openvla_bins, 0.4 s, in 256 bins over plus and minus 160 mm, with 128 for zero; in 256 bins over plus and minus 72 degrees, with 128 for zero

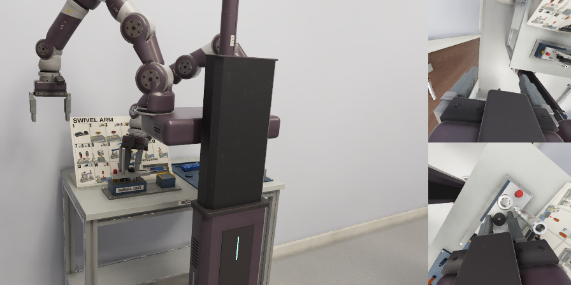R -329 99 1471, -13 99 -7, -97 -11 21, 34. L -549 -84 1242, -7 97 22, 85 -5 52, 94. Base. Camera 551, 7 -97 -23

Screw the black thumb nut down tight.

130 128 127 125 174 139 54 128 128 128 128 128 128 255 128 128 128
